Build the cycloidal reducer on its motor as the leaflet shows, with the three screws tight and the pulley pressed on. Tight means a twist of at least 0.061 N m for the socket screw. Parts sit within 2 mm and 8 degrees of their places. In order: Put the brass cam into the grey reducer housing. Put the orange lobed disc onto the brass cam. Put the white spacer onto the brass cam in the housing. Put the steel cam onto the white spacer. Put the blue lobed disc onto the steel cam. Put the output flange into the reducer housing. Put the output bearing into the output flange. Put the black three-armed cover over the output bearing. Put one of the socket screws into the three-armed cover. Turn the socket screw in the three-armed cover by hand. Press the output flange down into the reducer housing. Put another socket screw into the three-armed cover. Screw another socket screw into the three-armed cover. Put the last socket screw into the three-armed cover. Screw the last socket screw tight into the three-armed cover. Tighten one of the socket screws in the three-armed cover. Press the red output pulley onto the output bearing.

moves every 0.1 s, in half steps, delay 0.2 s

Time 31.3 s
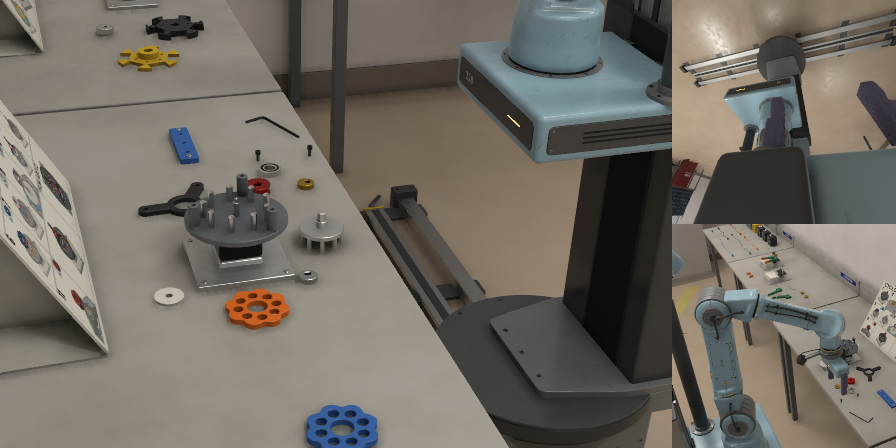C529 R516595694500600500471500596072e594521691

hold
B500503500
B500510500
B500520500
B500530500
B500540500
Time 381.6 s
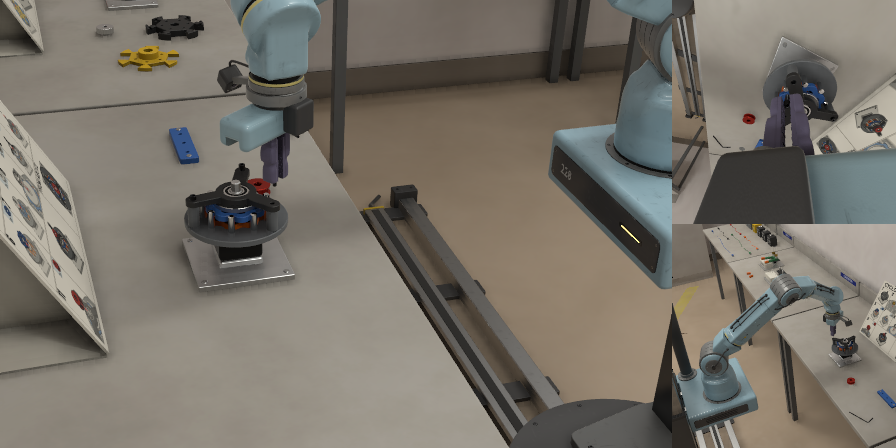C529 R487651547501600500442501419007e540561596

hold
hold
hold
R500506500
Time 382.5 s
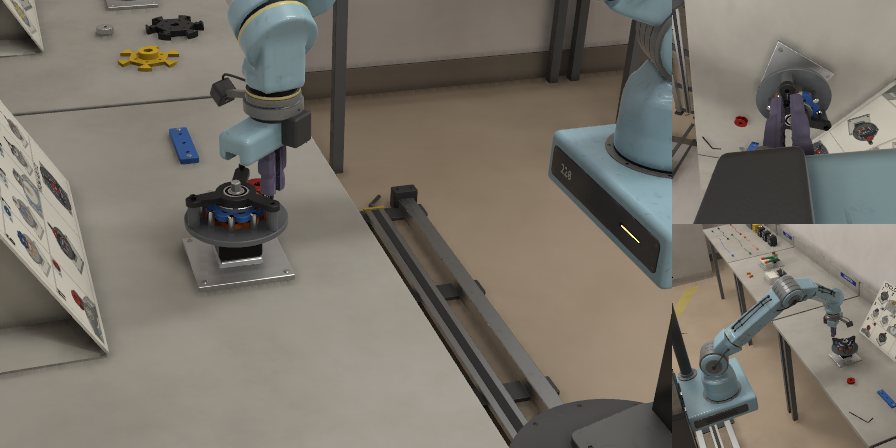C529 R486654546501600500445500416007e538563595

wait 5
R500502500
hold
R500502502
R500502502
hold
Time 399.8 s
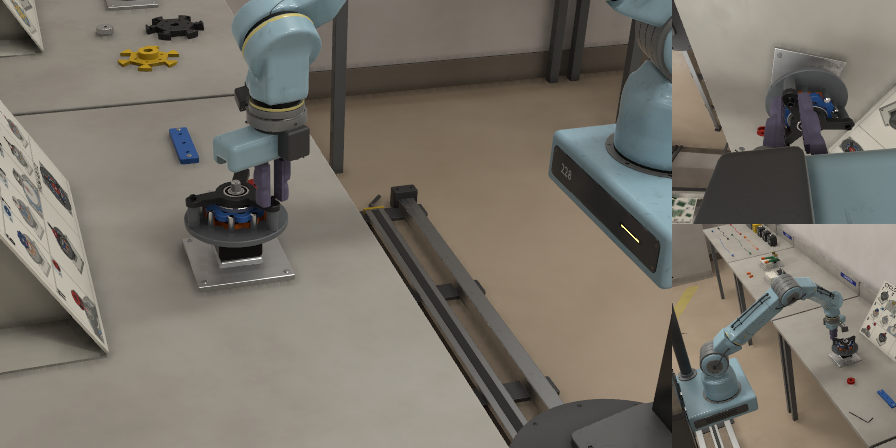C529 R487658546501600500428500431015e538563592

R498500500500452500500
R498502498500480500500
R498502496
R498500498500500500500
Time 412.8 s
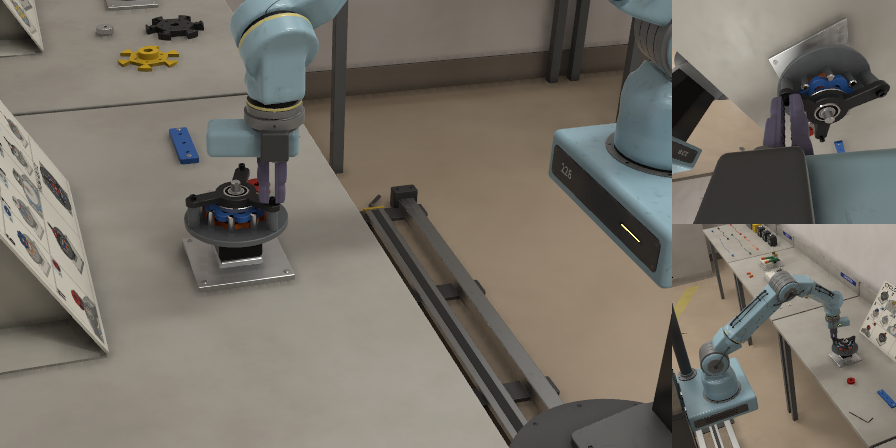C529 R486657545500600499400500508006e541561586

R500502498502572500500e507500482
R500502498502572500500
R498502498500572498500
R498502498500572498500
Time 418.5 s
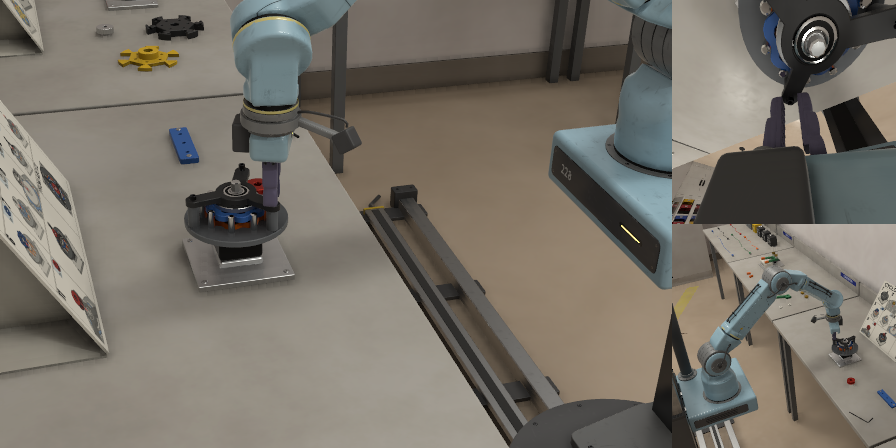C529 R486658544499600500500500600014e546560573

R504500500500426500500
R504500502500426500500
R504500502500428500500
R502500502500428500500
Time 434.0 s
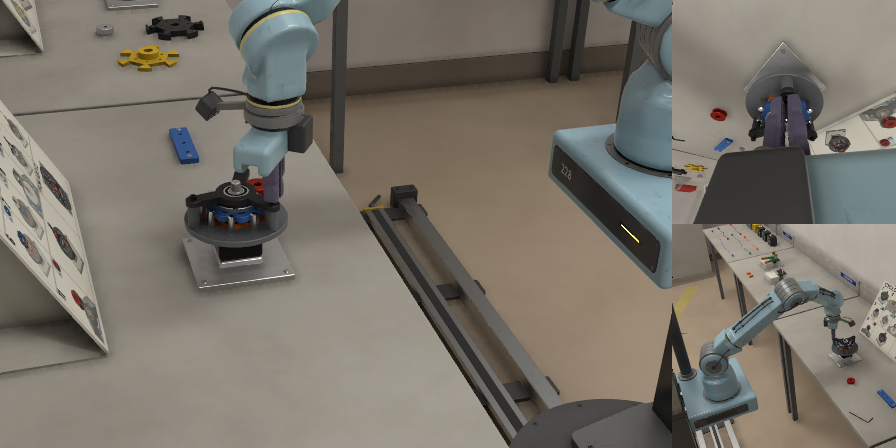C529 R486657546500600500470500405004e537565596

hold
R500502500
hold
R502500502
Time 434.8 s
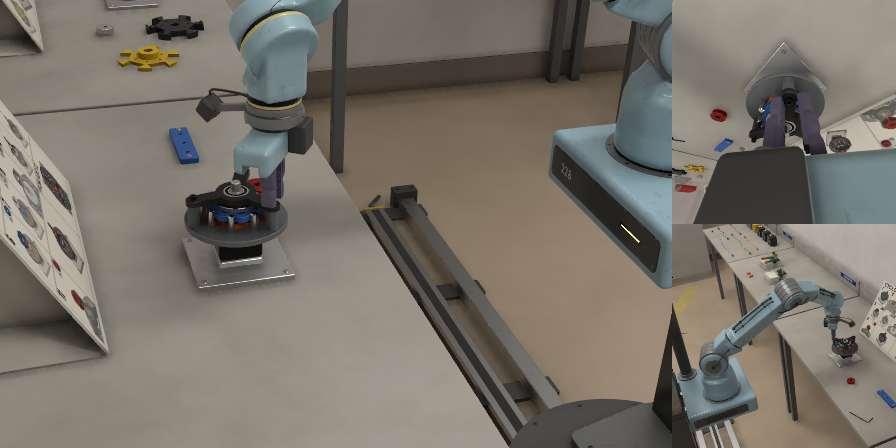C529 R486658547500600500470500405014e536565596

hold
hold
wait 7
R498498498500500500493
hold
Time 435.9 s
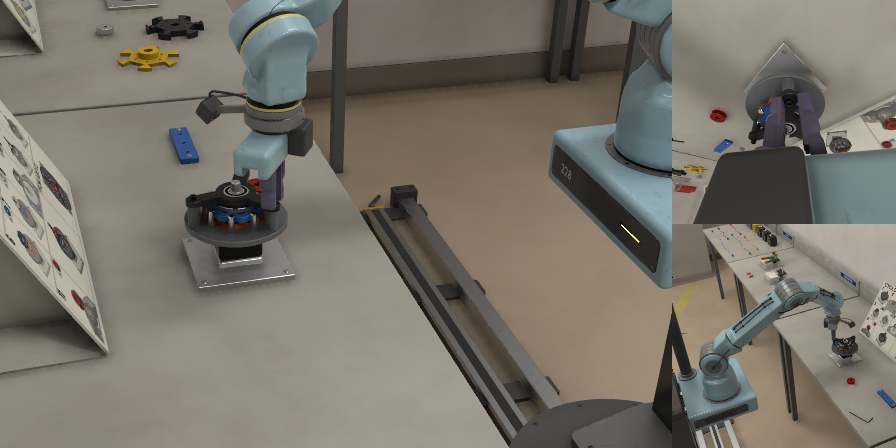C529 R486658547500600500470500405014e536566596

hold
R500500500500500500497
hold
hold
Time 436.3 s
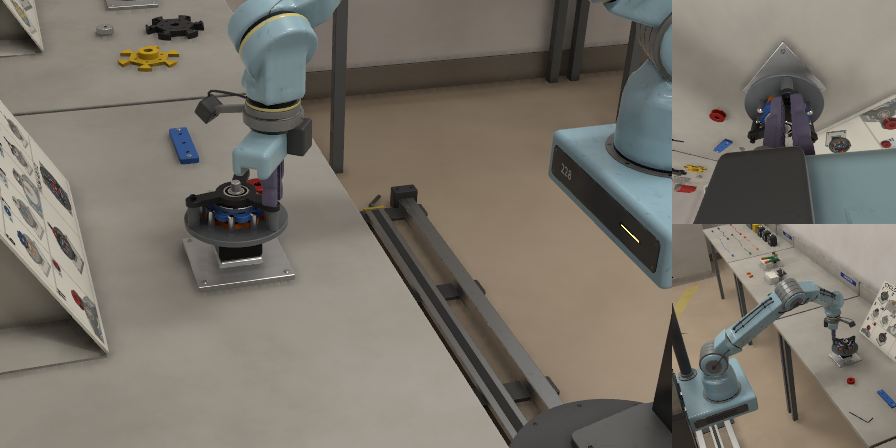C529 R486658546500600500470500405007e536566596

hold
hold
hold
hold
R502500500500530500500
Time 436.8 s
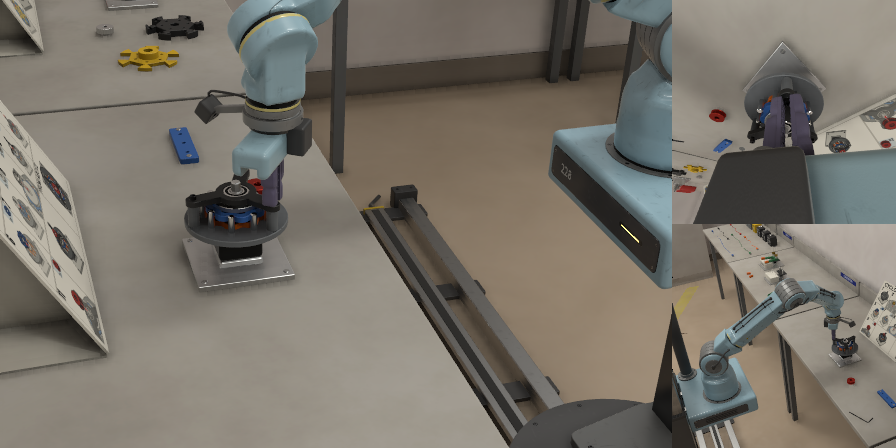C529 R486658546500600500470500405007e536566596

R502500500500562500500
R502502498500574500500
R502502498500574500500
R502502498500574500500
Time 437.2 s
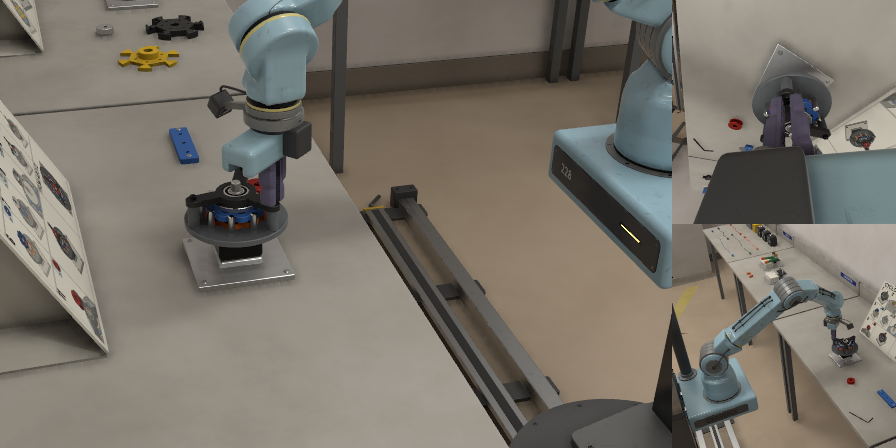C529 R486658546500600500444500417007e537565595

R500502498500572500500
R500502498500572500500
R500500498500572500500
R500500498500574498500
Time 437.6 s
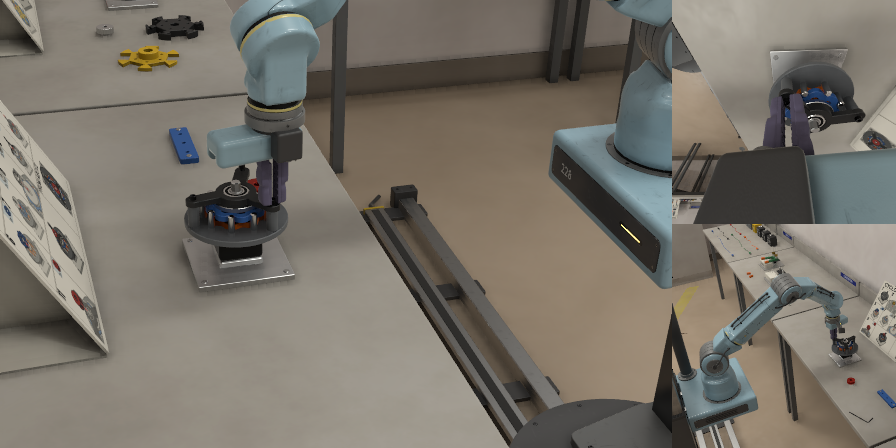C529 R486658546500600499408500460007e539563590

R500502498502574498500
R498502498502572500500
R498502498500572500500
R498502498500572500500
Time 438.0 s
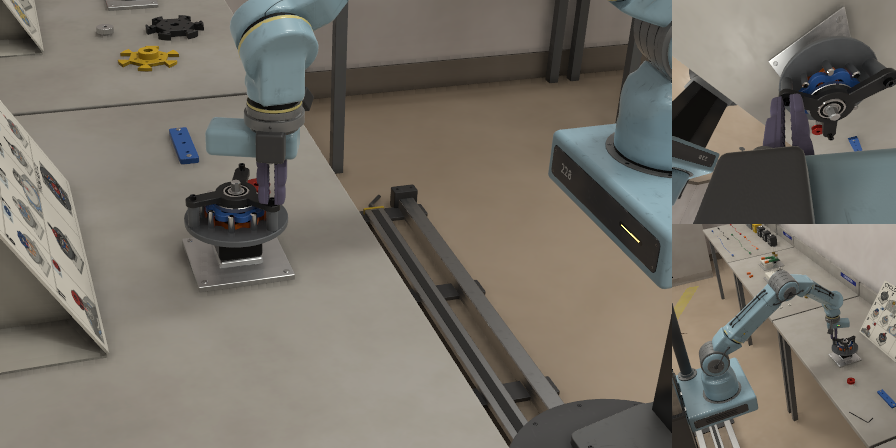C529 R486658545500600500401500515007e541561586

R498502500500572500500
R496502500500572500500
R496502500502574500500
R496502500502572500500
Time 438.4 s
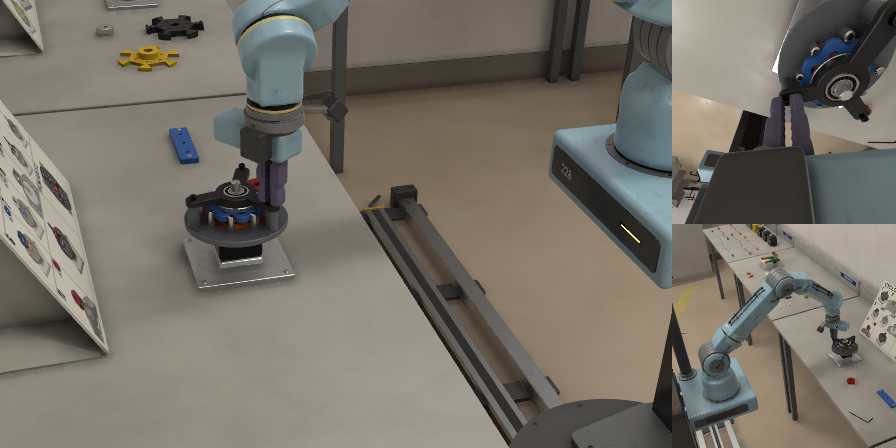C529 R486658545500600499424501565007e543560581

R496502500500572500500
R496502500500572500500
R496502500500574500500
R496502502500572500500
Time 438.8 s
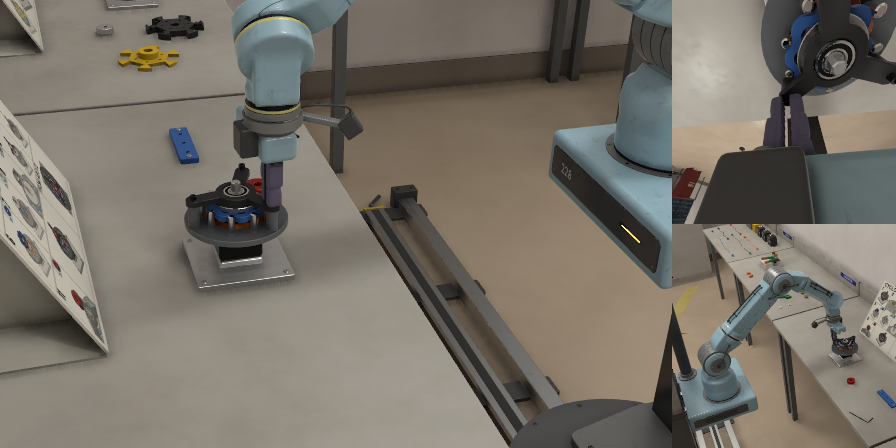C529 R486658545500600499470501595007e545560576

R496502502502572500500e505502482
R496500504502572500500
R498500504500574500500
R498500504500574500500
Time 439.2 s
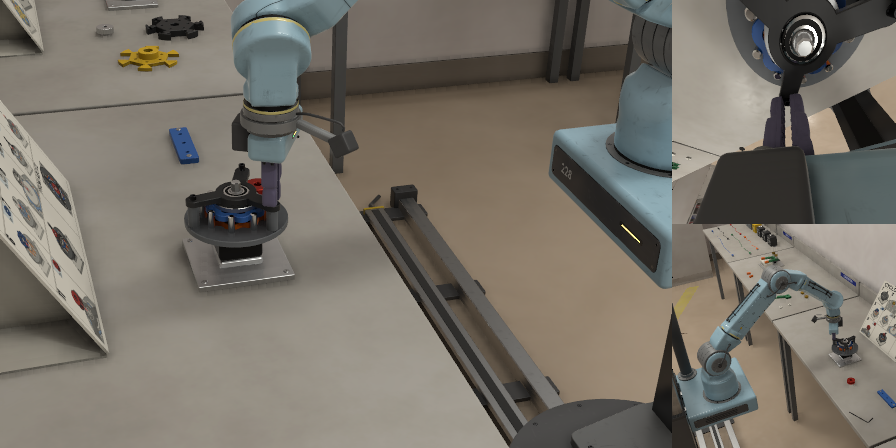C529 R485658545500600500532500595007e547560570

R498500504500572500500
R498500504500572500500
R498500506500572500500
R500500504500572500500
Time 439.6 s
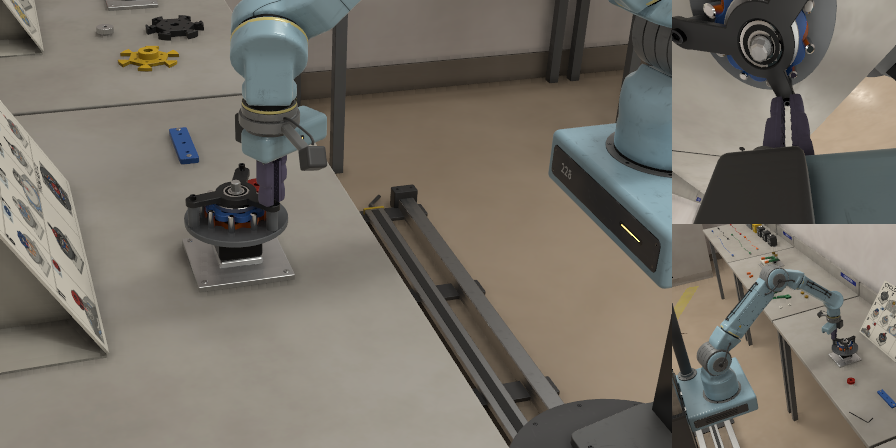C529 R485658545500600500577500563007e549561565

R500500504502572500500
R500500504502574500500
R500498506500572500500
R502498506500572500500
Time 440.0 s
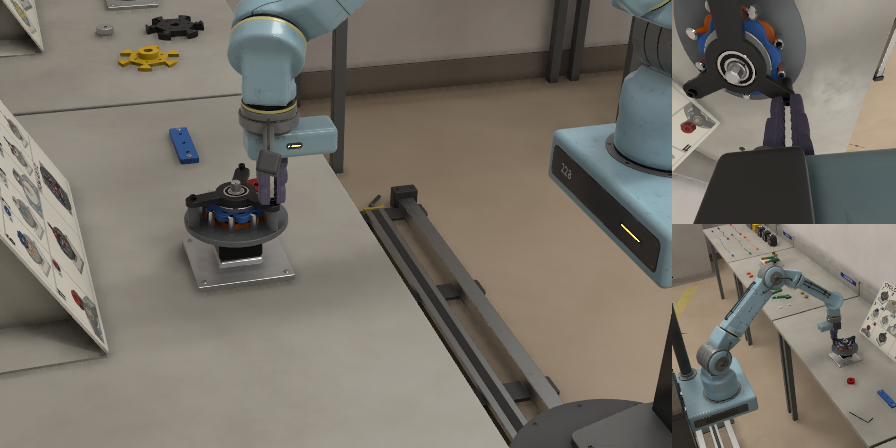C529 R485658545500600500598500520007e551562561

R502498506500572500500
R502498506500572500500
R502500506500572500500
R502500504500572500500
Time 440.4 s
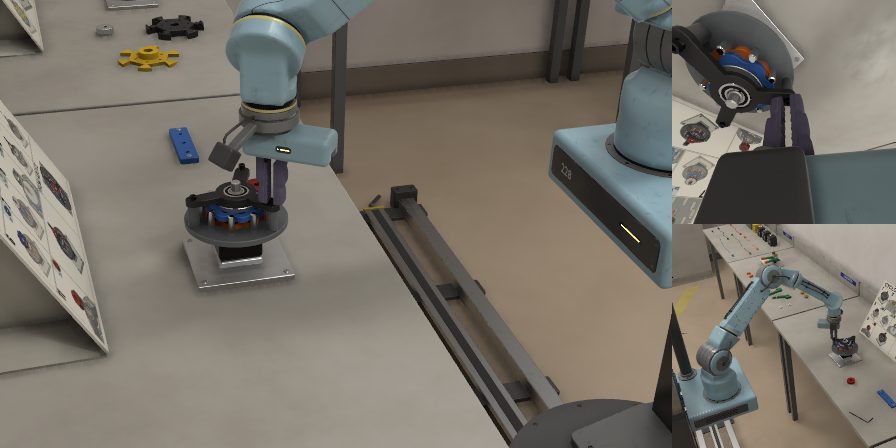C529 R485658546500600500594500465007e553563555

R502500504502566500500
R502498504502542500500
hold
hold
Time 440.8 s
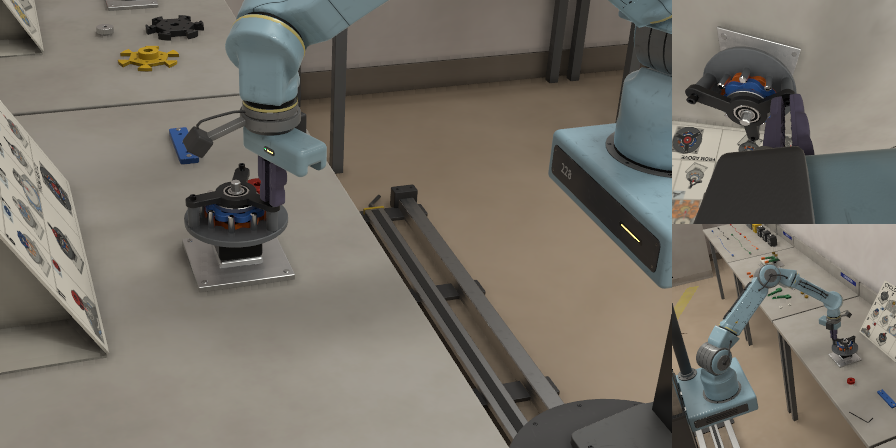C529 R485658546500600500565500424007e556566550

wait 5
R500500500500500500500
hold
hold
hold
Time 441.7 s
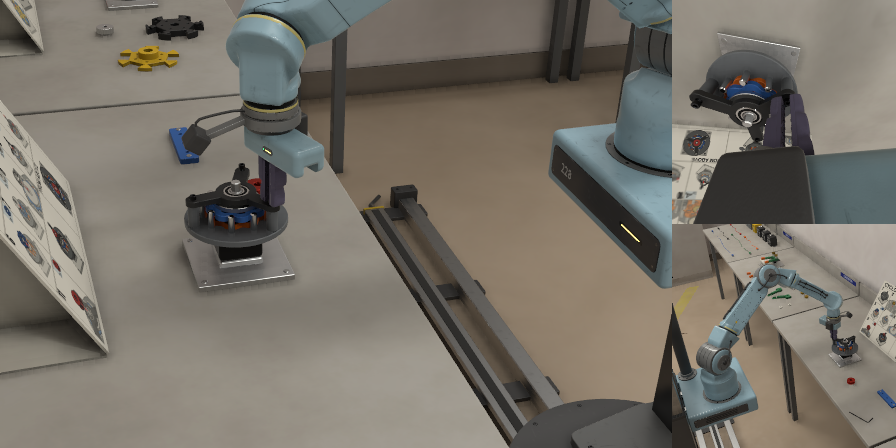C529 R485658546500600500562500421007e556566549

R500500500500500500508
hold
hold
R500500502500498500500
R498500504
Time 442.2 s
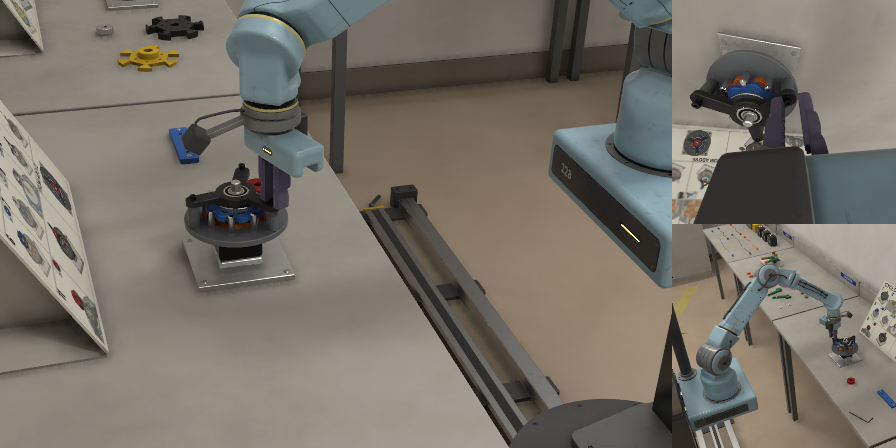C529 R485658546500600500562500421015e556566549

R498500504500478498500
R496500500500448498500
R496500498500430500500
R498500498500426500500
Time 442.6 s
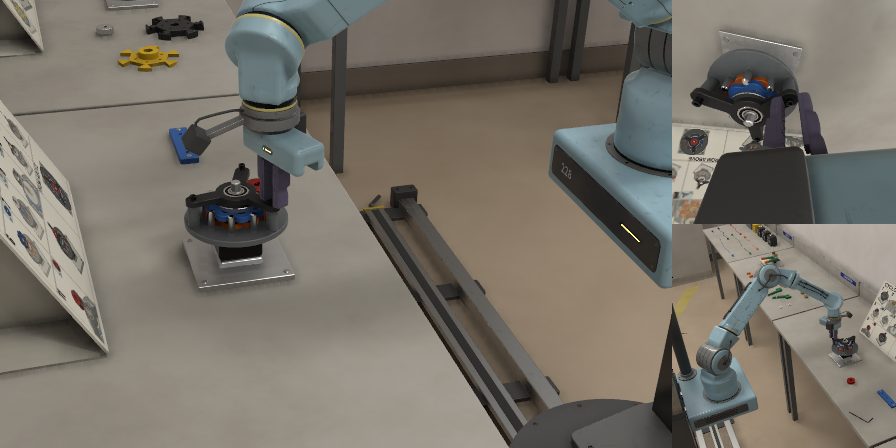C529 R485658547500600500572500430015e555565551

R498500496500428500500
R496500496500428500500
R498500496500428500500
R500500496500428500500
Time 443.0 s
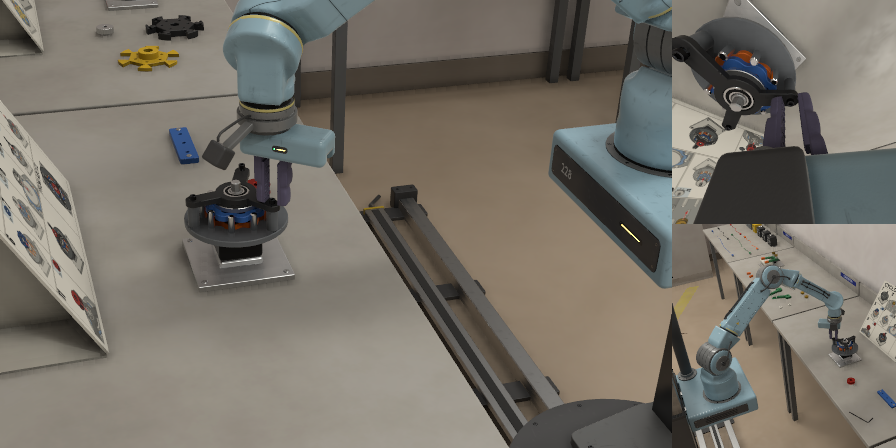C529 R484658546500600500598500479015e552563557

R500500496500428500500
R500500496500426500500
R500498496500428500500
R502498496500428500500
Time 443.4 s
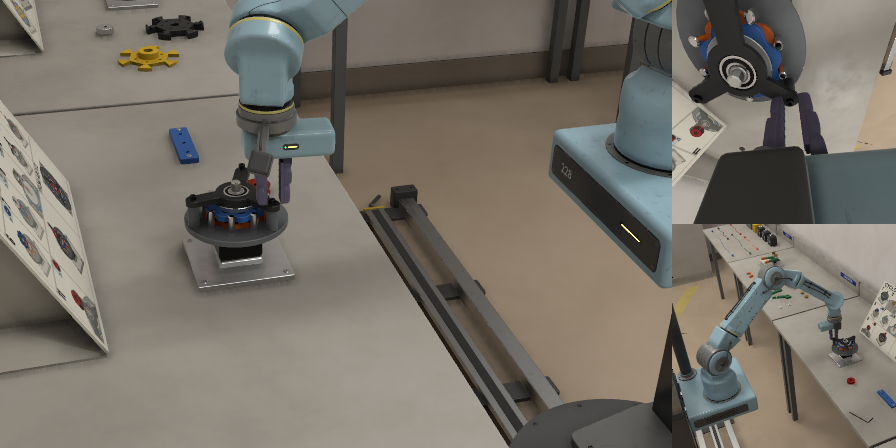C529 R484658545500600500594500534015e550562562

R502500496500428500500
R502500498500428500500
R502500498500428500500
R504500496500428500500
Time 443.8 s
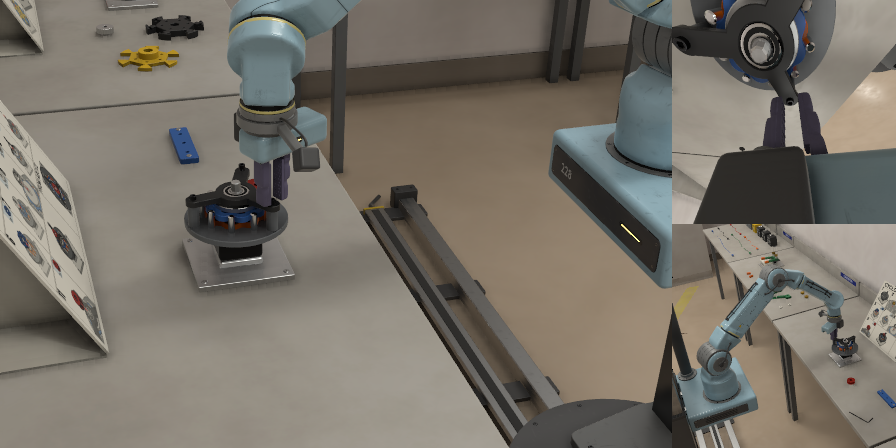C529 R484658544499600500567500574015e549561565

R504500496500426500500
R504500498500428500500
R504500500500428500500
R504500502500428500500
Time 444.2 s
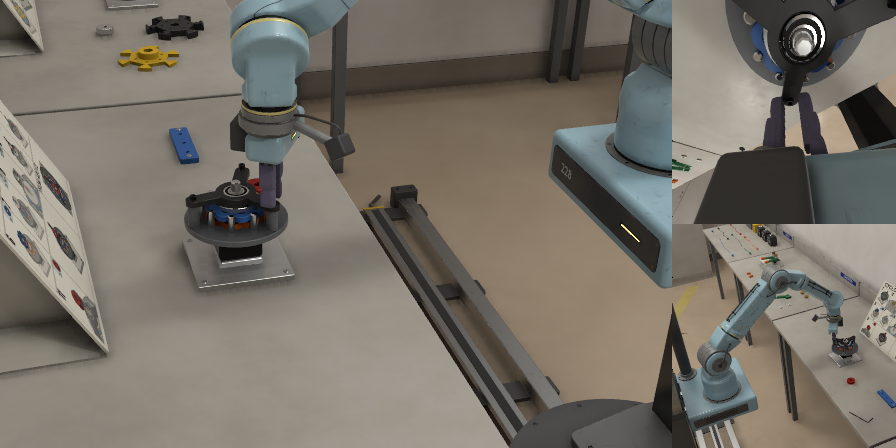C529 R485658544500600500517500598015e547560570

R504500502500428500500
R506500500500428500500
R504500500500428500500
R502500502500428500500
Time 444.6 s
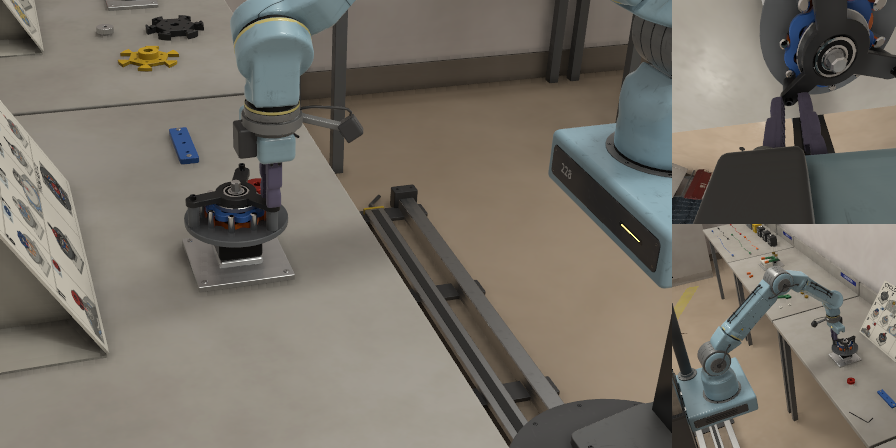C529 R486658544500600500463500593015e545560576

R502502504500428500500
R502500504500430500500
R502500502500428500500
R502500502500428500500
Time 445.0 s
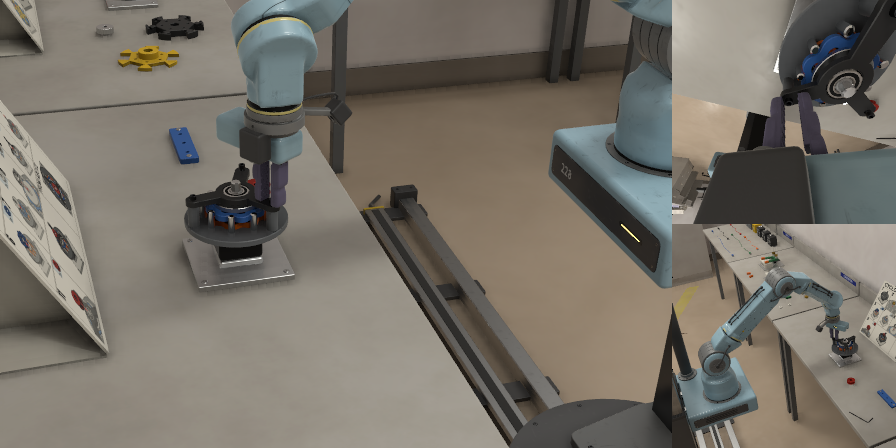C529 R487658545500600500419500559015e543560580

R502500504500428500500
R502500504498428500500
R502500504498426500500
R500500506500426500500
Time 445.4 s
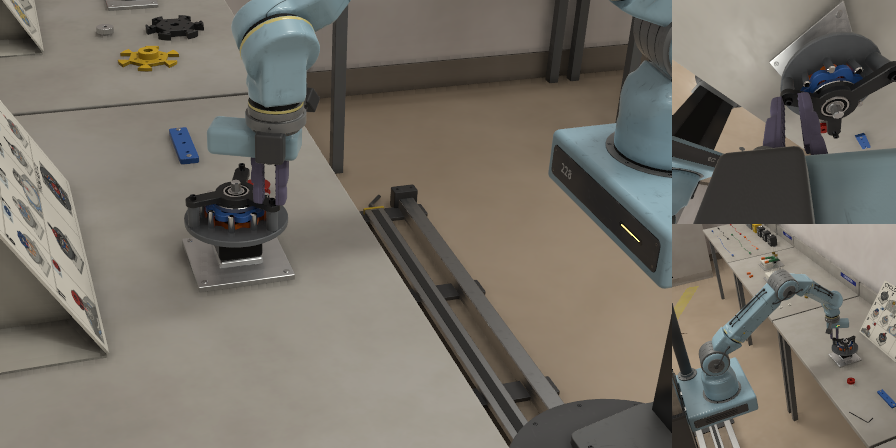C529 R487658545500600500400500501015e541561587

R500500504500428500500
R498500502500428500500
R498500502500426500500
R498500502500426500500
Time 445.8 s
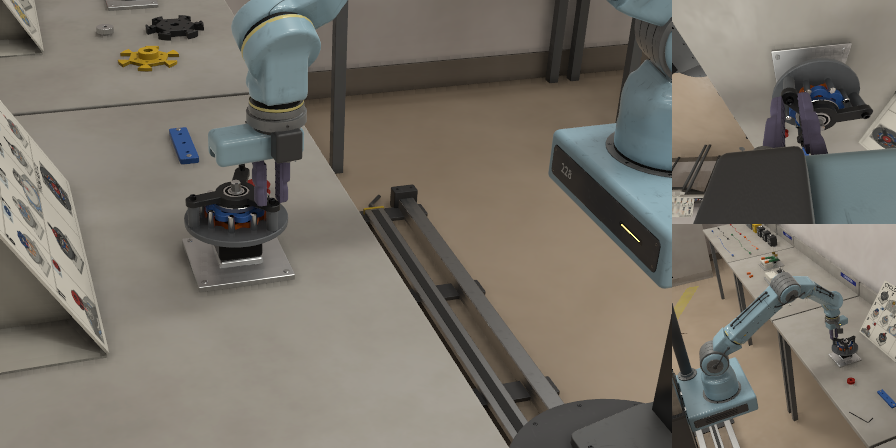C529 R487658546501600500411500454015e539562590

R498500504500428500500
R496500504500430500500e488514525
R496500502500428500500
R496500502500428500500
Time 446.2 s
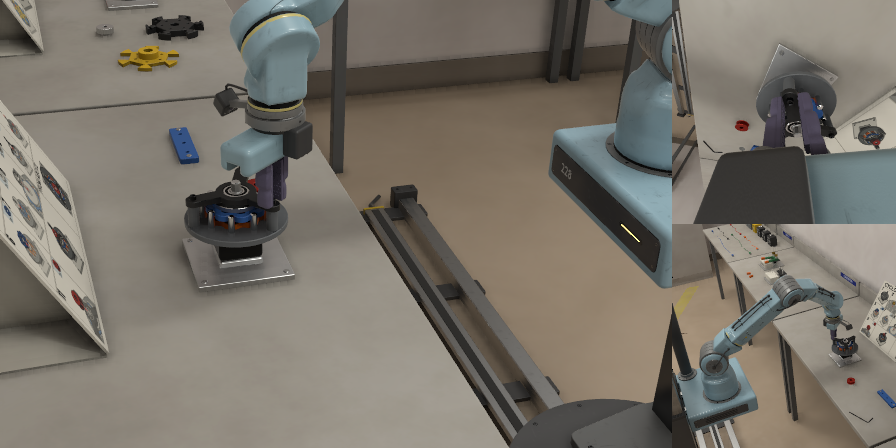C529 R486658547500600500449500414015e537564594

R498500500500428500500
R496500502500428500500
R496500500500450498500
R498502496500478498500
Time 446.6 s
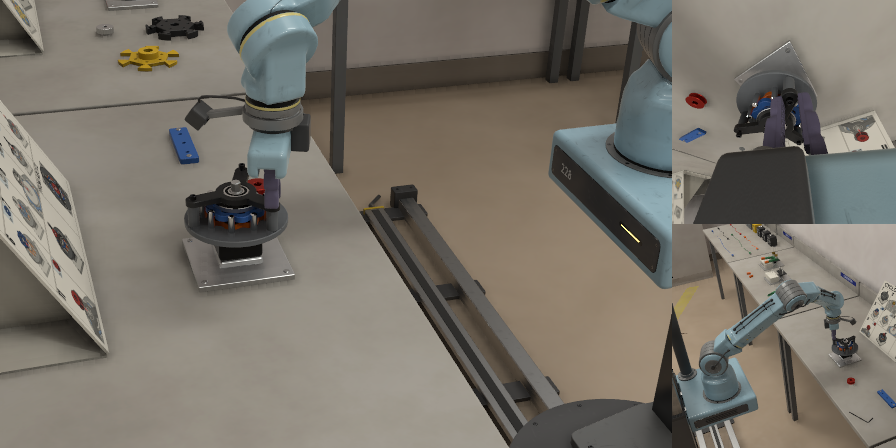C529 R486658547500600501503501400015e535567598

R501502492
hold
hold
hold
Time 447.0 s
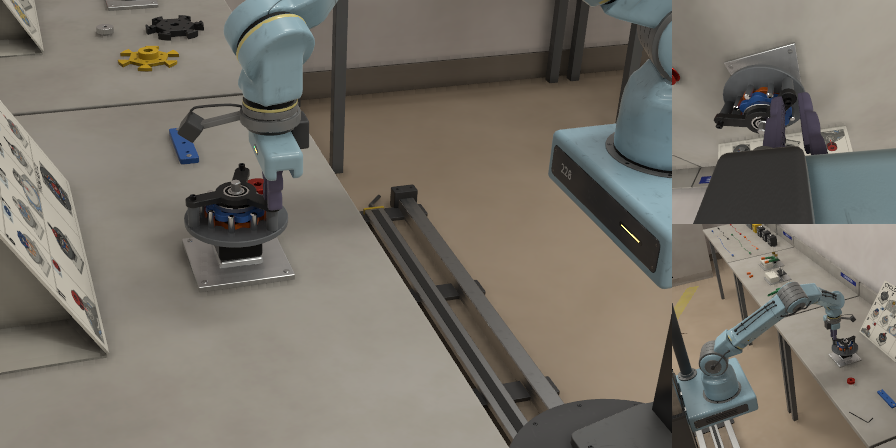C529 R485658546501600501526501403015e534568599

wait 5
R502498500498500500485
hold
hold
hold
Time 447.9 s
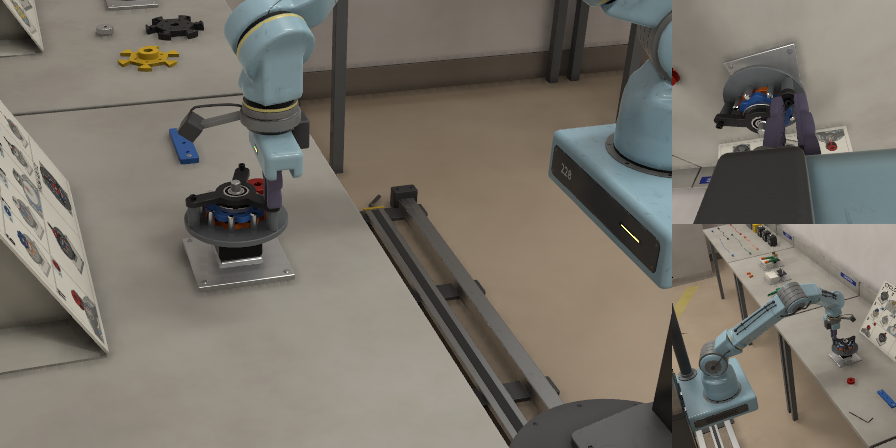C529 R485658546501600500526500403008e534568599

hold
hold
hold
hold
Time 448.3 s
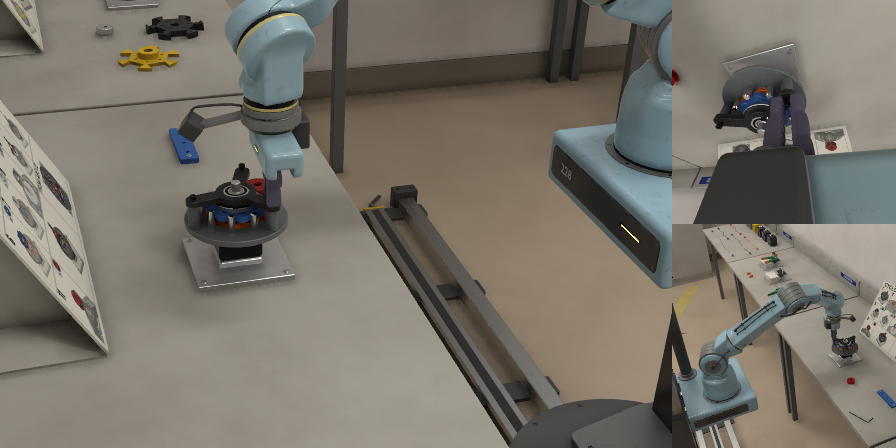C529 R485658546501600500526500403007e534568599

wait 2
R502500500500524500500
R502500500500548500500
R502500500500554500500
R502500500500554500500
R502498500502554500500
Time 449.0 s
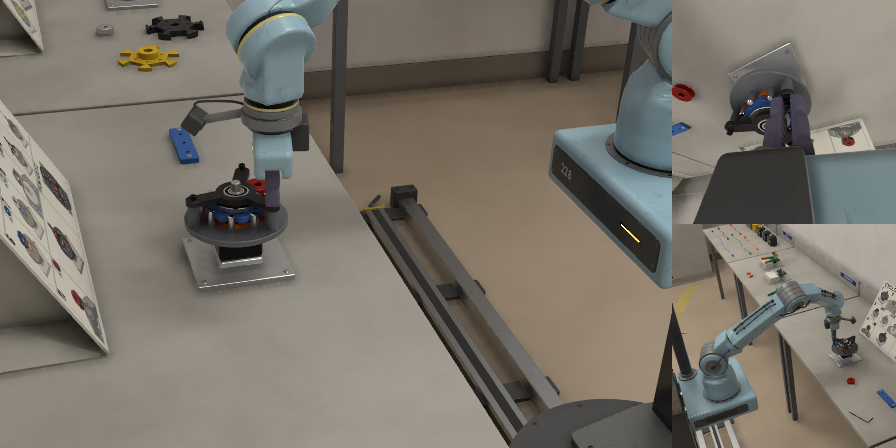C529 R486658546501600500498500400007e535567598

R502498500502554500500
R502498500500554500500
R502498500500554500500
R502498500500554500500
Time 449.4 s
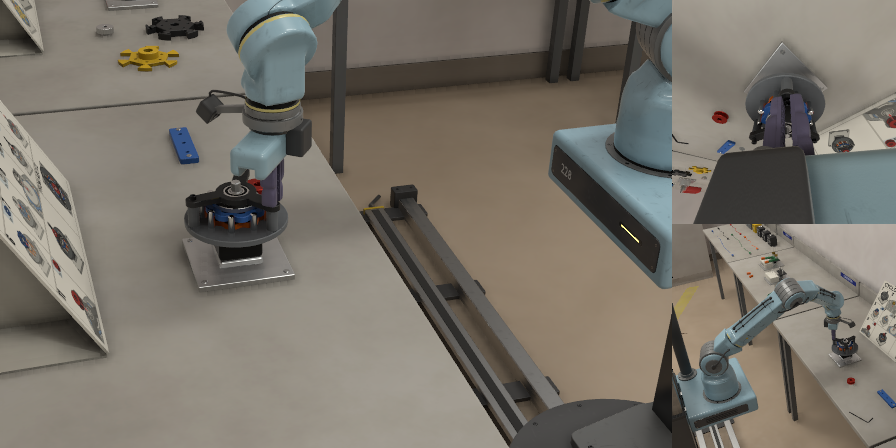C529 R486658546501600500462500408007e536566595

R502498500500554500500
R502498498500554500500
R502498498502554500500
R502498498502554500500
